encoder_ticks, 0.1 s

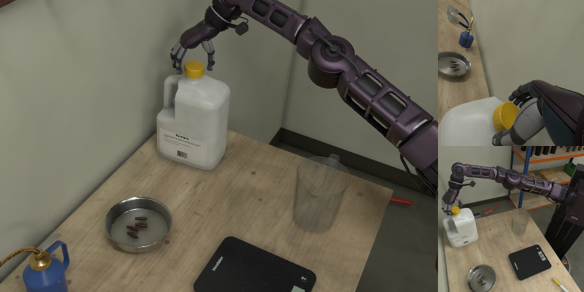R joints -47 118 27 17 144 -76 -49, 429 -647 268, 0 0 -100, 100 -8 0, 60, tips 13 3 104, 18 76 105, 3 75 105, -11 76 102, -23 78 91. Torso joints 685. Camera 730 388 934, -26 -72 -64, -95 30 6
1518,3385,2360,2243,3689,1179,1490,60,13,3,104,18,76,105,3,75,105,-11,76,102,-23,78,91,685

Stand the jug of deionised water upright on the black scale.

1520,3385,2359,2244,3688,1179,1492,51,13,8,104,18,71,105,3,70,105,-11,71,102,-23,70,92,685
